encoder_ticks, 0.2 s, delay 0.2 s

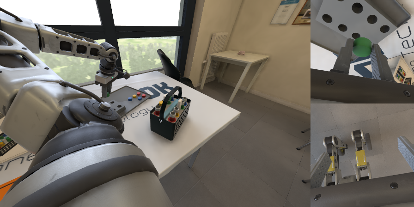R joints 107 49 -70 112 -65 115 -109, 351 -198 1047, 0 0 -100, 0 -100 0, 110. L joints 46 134 -65 111 -83 81 -59, 120 610 916, -24 22 -94, -68 -73 0, 29. Torso joints 303. Base. Head 58 36. Camera 87 74 1192, 43 69 -59, 85 -53 0
3268,2604,1252,3320,1306,3360,803,110,2572,3567,1306,3307,1105,2970,1375,29,303,0,0,2048,2707,2456

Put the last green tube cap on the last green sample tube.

3268,2605,1253,3319,1307,3360,802,110,2463,3464,1528,3272,1157,3101,1554,0,303,0,0,2048,2707,2457
